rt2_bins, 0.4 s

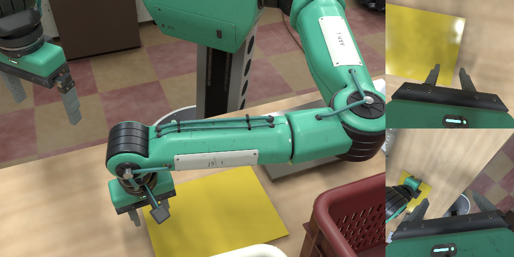R 620 -51 271, 0 0 -100, 0 -100 0, 110. L 617 133 43, -6 6 -100, 70 -71 -8, 49. Camera 922 370 697, -62 -30 -73, -44 90 0

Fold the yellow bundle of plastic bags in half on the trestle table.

0 128 128 128 128 128 128 0 128 129 123 128 128 128 141
